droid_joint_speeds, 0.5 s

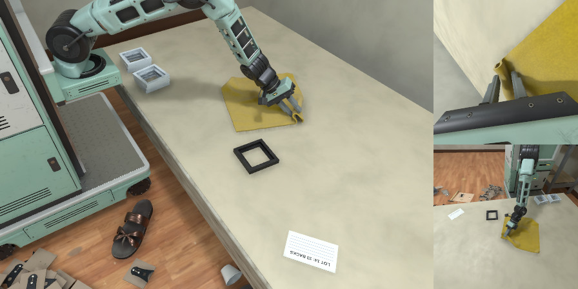R joints 32 62 7 90 -129 25 52, 814 -488 28, 46 -53 -71, -46 53 -71, 26. Torso joints 224. Camera 101 -1101 781, 37 59 -72, 85 -53 0

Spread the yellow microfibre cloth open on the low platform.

[-0.09, -0.21, -0.10, 0.20, 0.18, -0.12, -0.08, 0.74, -0.001]
